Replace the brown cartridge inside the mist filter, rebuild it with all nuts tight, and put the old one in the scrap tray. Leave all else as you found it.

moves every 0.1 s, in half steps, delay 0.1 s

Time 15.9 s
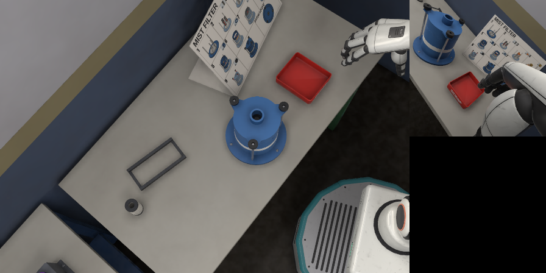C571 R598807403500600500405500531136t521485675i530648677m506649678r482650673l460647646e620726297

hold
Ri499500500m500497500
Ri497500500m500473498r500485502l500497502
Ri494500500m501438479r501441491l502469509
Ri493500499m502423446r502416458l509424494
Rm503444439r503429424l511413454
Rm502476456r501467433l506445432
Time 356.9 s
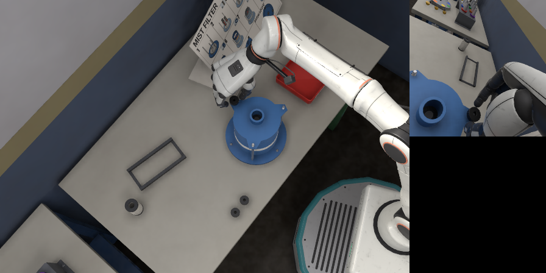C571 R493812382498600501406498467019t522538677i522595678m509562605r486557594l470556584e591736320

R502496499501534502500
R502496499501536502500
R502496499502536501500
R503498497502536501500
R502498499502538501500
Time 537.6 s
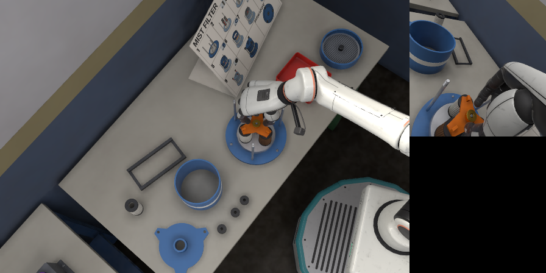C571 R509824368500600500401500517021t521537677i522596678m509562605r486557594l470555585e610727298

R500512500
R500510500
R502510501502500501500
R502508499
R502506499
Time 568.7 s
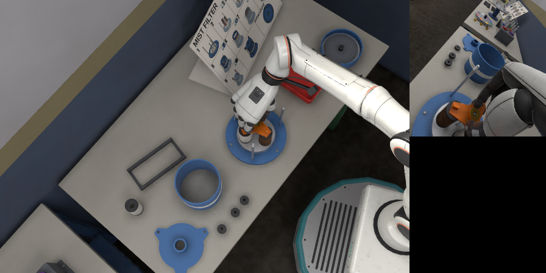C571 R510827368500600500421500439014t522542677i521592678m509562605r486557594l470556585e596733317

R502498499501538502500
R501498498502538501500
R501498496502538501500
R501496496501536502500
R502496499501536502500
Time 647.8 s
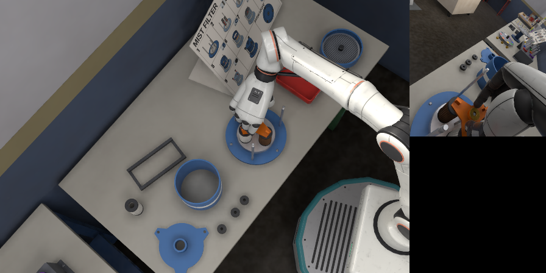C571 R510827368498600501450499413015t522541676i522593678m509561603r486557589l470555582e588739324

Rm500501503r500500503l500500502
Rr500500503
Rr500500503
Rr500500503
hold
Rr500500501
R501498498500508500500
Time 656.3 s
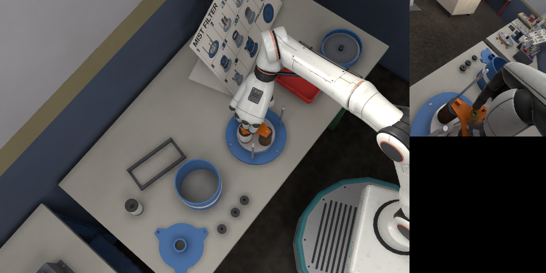C571 R510827368498600500450499413009t520544676i522586678m510562594r486559584l469558576e588739324

R502494499r500499500
R502494499
R502498499t501504499
Rt501505498i500494498m500501499r500501499
Rl501500499
Rt502506498i501492498m500501498r500501498
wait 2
Rt501506499i500494498
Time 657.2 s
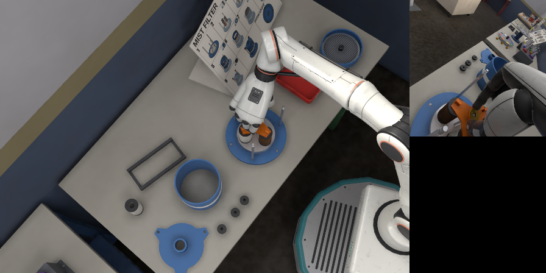C571 R510826368498600500450499413009t520544677i522586678m509563593r486560583l469558575e588739324

Rt501505500i500495499m499499501
Rr500500501l500500501
Rm500499502
hold
R502500501
hold
R502502499
Rt502506498i501493498
Rt502507498i501492498m500501499r500500499
Rt502508498i501491498m500501497r500501498l501501498
Rt502509498i502490497r500501497
Rt502510498i502489497m500501497r500501497l500501498
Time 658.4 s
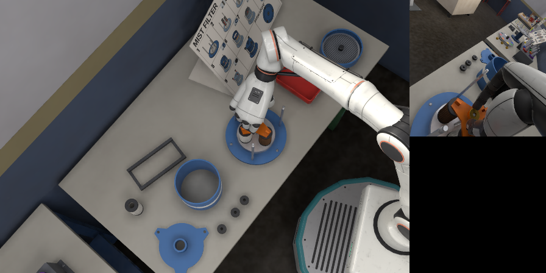C571 R510827368498600500450499413009t520545677i522586679m510563592r486560582l469559574e588739324

Rm499501497l500501498
R502498499i501490497
Rt501505499i501495499m500499500l501500500
Rt500499500i500501500m501499502r500500501l500499501
hold
Rt500498500i500501500l500500501
Rt500498500i499502500
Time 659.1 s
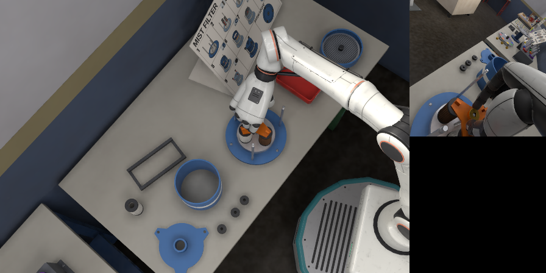C571 R510827368498600500450499413011t520543677i523587679m510563591r486560581l469559573e588739324

Rt500496500i499503500
Rt501497500i499506500m499500503r500499502l500499502
Rt501499500i499504500m499496506r499501505l501497507
Rm499499510r500497508l501498505
Rr500499505
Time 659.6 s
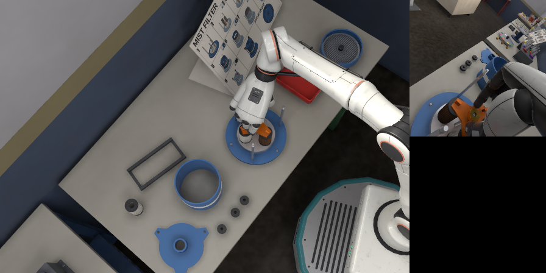C571 R510827368498600500450499413016t521540677i521593679m509560597r486560586l469556579e588739324

Rm500501506r500500503l500500502
Ri500499499r500500503l500500502
Rm500500503l500500502
Rm499501503l501500502
Rr500499502l501500502
Rr500499502
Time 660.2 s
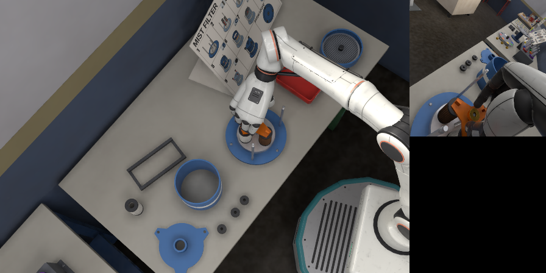C571 R510827368498600500450499413016t521540677i522593678m509562605r486558592l470556583e588739324

Rr500499502l500499502
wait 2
R501498498500504500500
R501498498500518500500
R502498499499530502500
R504498499499536502500
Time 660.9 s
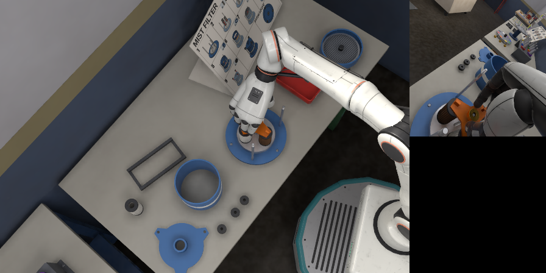C571 R510827368498600500442499418016t521540677i522593678m509562605r486557594l469555584e591737322

R502498499500538500500
R501498498502538501500
R502498499501538502500
R502498499501538502500
R502498499501538502500
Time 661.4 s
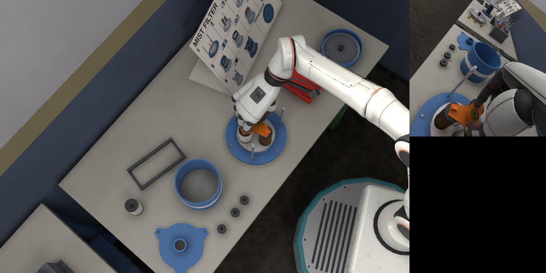C571 R510827368498600500417499444016t521540677i522593678m509562605r486557594l469555584e598732315

R502498499501536502500
R502498499501536502500
R501498498502536501500
R501498496502538501500
R501498496501538502500
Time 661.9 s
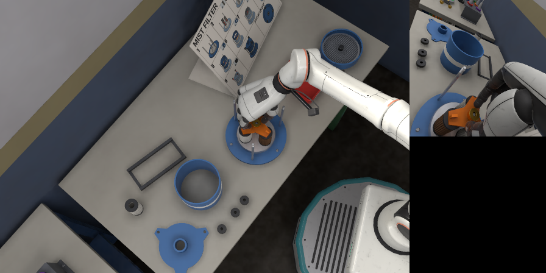C571 R509827368498600501403499476016t521540677i522593678m509562605r486557594l469555584e604728306

R502498499501536502500
R502498499500528500500
hold
R501498498502502501500
hold
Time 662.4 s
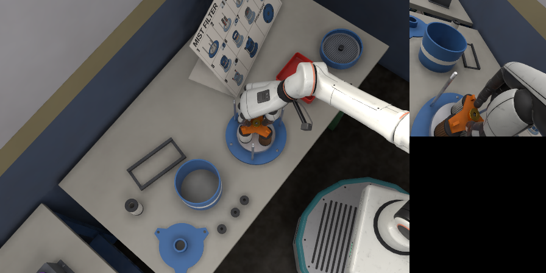C571 R509827368498600501400498500016t521540677i522593678m509562605r486557594l469555584e608727301

hold
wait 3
Rt501506500i500496500
hold
Rt500506500i500496500
Rt500500499i500495500
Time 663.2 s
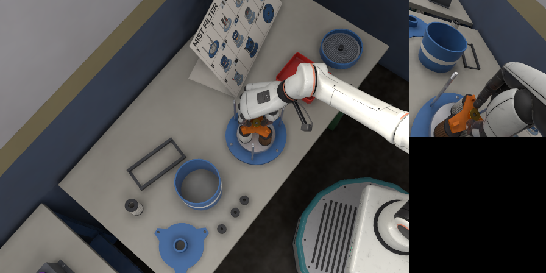C571 R509827368498600501400498499011t521544677i522590678m508562605r486557594l469555584e608727301

Rt500500499
Ri500498500
Rt500506499i500497499m500500499r500500499
Rt501510499i501494498m500500496r500501496l501501497
Rt501512497i501491497m500499495r500500496l501501496
Rt501511497m500500495r500500496
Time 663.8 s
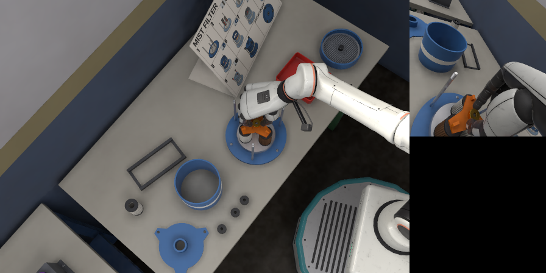C571 R509827368498600501400498499008t521545677i522587678m509562603r486558591l470556583e608727301

Rt501512497i501491497m500500495r500500496l501501496
R500498500m500500496r500500496
Rm500500496r500501496l501501497
Rm500500496r500501496l500501497
hold
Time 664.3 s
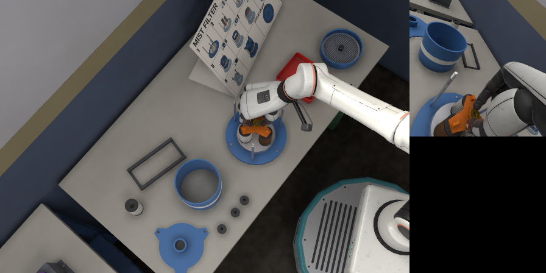C571 R509827368498600501400498499008t522545677i522587678m509563597r486558586l470558577e608727301

Rm500500496r499501496l500501497
Rm500500496l500501497
hold
Rm500501497r500502498l500501498
hold
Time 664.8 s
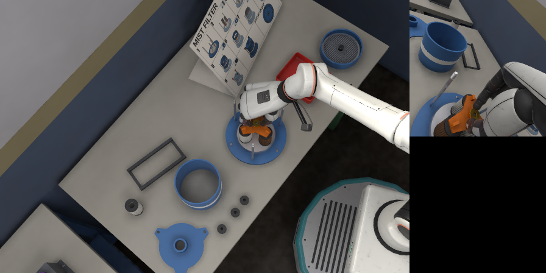C571 R509827368498600501400498499008t522545677i522587678m509563591r486559581l469559573e608727301

hold
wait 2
R502498499500492500500
R502498499500476500500
R500500500500466500500
R500498500500464500500
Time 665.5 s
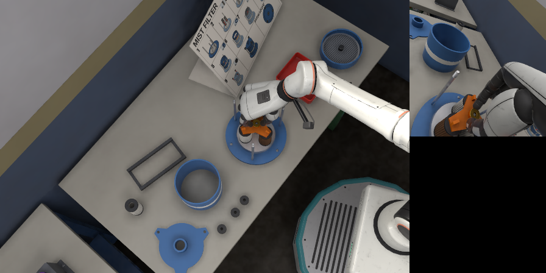C571 R510827368498600502401498487008t522546677i522587678m509564590r486560580l469560572e605728304

R502498501500464500500
R502500501500462500500
R500498500498462499500
R500498500498464499500
R502500501498464499500
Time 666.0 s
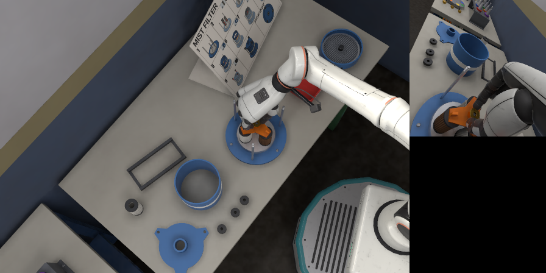C571 R510827368497600502411498454008t522546677i522587678m509564590r486560580l469560572e599731313

R502500501499464498500
R500500500501462498500
R500500500500462500500
R500498500498462499500
R502498501499462498500t499510497i502490497m500500499r499501499
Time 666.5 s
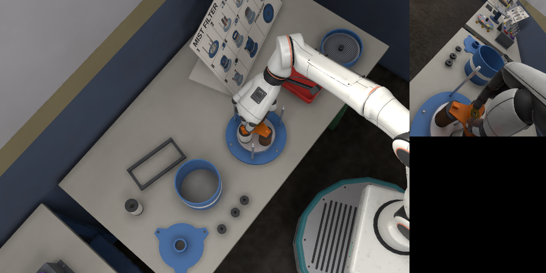C571 R510827368497600501433499426008t522546677i522587678m509564590r486560580l469560572e592736320

R502500501499464498500
R501500498499476498500
hold
R502498499
hold
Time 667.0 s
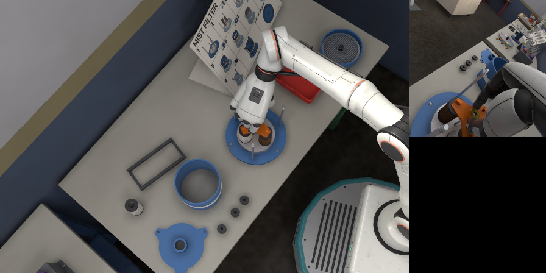C571 R510827368497600500451499413008t522546677i523587678m509564589r485561579l469560572e588739324

R502498499500500500500
hold
hold
R500496500
hold
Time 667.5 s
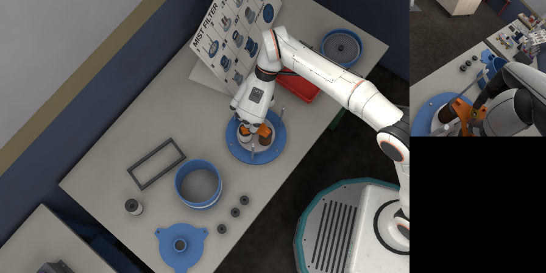C571 R510827368498600500451499413008t521546677i523587678m509564589r485561579l469560572e588739324

R501496498
R502498499
hold
hold
hold
hold
hold
hold
hold
Rt502510498i501490498
Rt501511498
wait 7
Rt500505499i500495499
Rt500501500i500499500
Rt500499500i500501500
Rt500498500i500502500
Rt500498500i500502500
Rt500497500i500503500
Rt500495500i499503500m500499506r500498505l501498504
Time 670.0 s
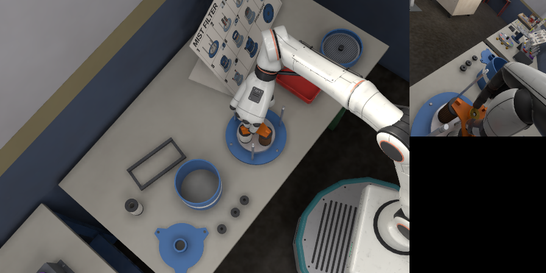C571 R510826368498600500451499413012t521544677i522590679m509564589r485561579l469560572e588739324

Rt500497499l500499505
Rm500499511r500498510l501496508
Rm500499506r500499507l500499505
Ri500499499m500500504r500500505l500500504
Rm500500503r500500503l500500502
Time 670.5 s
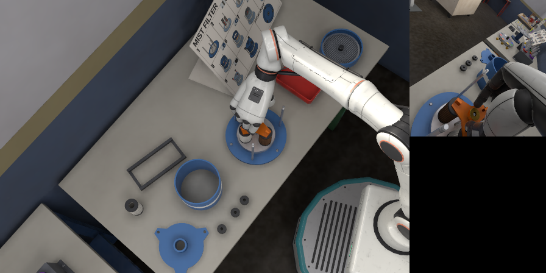C571 R510827368498600500451499413016t521540676i521594679m509562599r486558590l469557580e588739324

Rm499501505r500500503l500500502
Rm499500503l501500502
Rm500500503r500499502l501500502
Rm500500503
Rl500499501
Rl500499501
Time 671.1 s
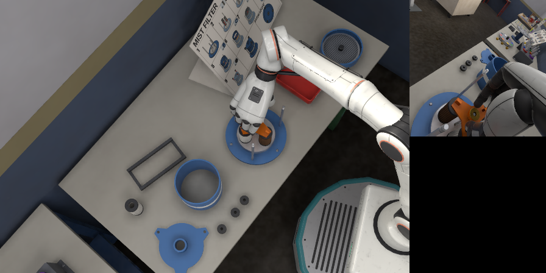C571 R510826368498600500451499413016t521540676i522593678m509561605r486557594l470557584e588739324

hold
hold
R502498499500508500500
R502498499500524500500
R502496499499536502500
R501498498499538502500
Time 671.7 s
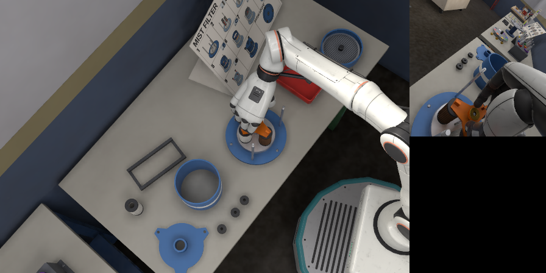C571 R510826368498600500437499422016t521540676i522593678m509562605r486557594l469556584e591737322

R501498498502538501500
R501498498502538501500
R503496497501536502500
R502498499501536502500
R502498499501538502500
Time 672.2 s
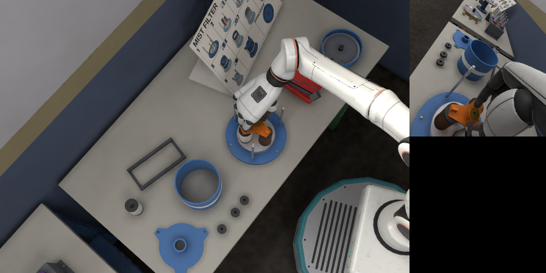C571 R510826368498600501414499449016t521540676i522593678m509562605r486557594l469556584e598732314

R502498499499538502500
R502496499499536502500
R501498498501536502500
R501498496502536501500
R501498496502536501500
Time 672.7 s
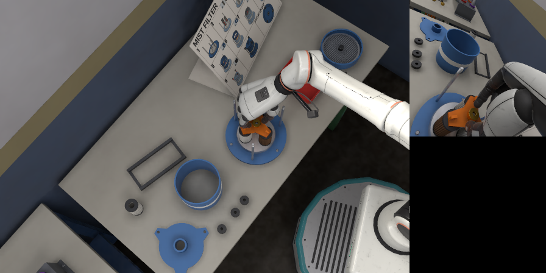C571 R510826368498600500402498482016t521540676i522593678m509562605r486557594l469556584e605728306

R501498498502536501500
R502498499502522501500
R502498499502508501500
hold
hold
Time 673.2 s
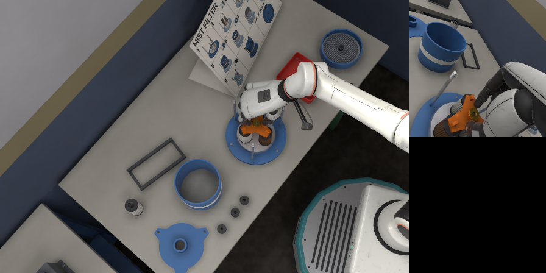C571 R509826368498600501400498500016t521540676i522593678m509562605r486557594l469556584e608727301

R500500500
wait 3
Rt500504500i500496500
hold
Rt500504500i500496500
Rt500504500i500496500
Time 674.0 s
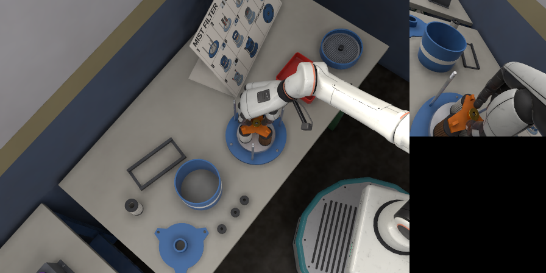C571 R509826368498600501400498500011t521543676i522590678m509562605r486557594l469556584e608727301

Rt500499500i500496500
Rt500500499i500499500
Rt500504499i500497499m500500499r500500499l501500499
Rt501508498i501493498m500500496r500500496l501500497
Rt501511498i501491497m500499495l501501496
Rm500500495r500500496l501501496
Ri501491498m500500495r500500496l501501496
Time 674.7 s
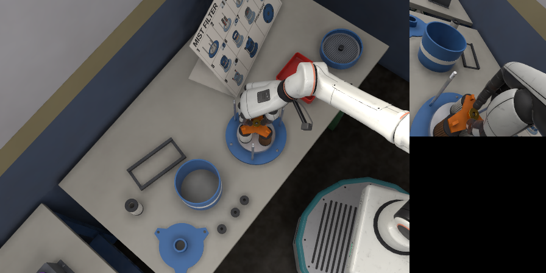C571 R509826368498600501400498500008t521545676i522587678m509562601r486557590l470556581e608727301

Rm500500496r500501496
Rm500500496r500501496l500501497
Rm500500496r500501496l500501497
hold
Rm500500496r500501496l500501497
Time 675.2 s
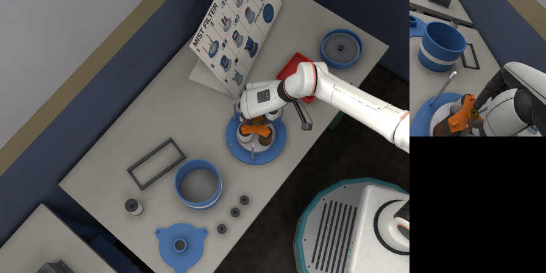C571 R509826368498600501400498500009t521545676i522587678m509562595r486558584l470558576e608727301

Rm500500496l500501497
hold
Rm500501497r500502498l500501499
hold
hold
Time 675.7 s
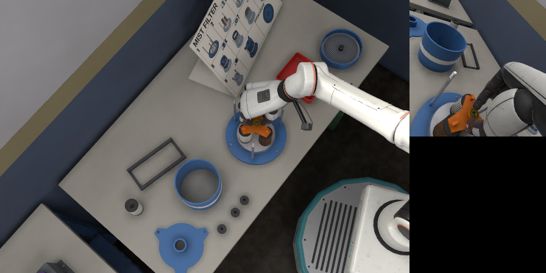C571 R509826368498600501400498500009t521545676i522587678m509563589r486560580l469560572e608727301

hold
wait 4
R501498498500492500500
R501498498500478500500
R500498500500466500500
R500498500500464500500
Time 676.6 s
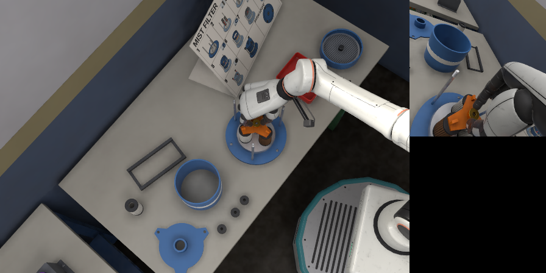C571 R509826368498600502401498485009t521545676i522587678m509563589r486560580l469560572e605728304

R500500500500464500500
R502500501500462500500
R500498500498462499500
R500498500498464499500
R502500501498464499500
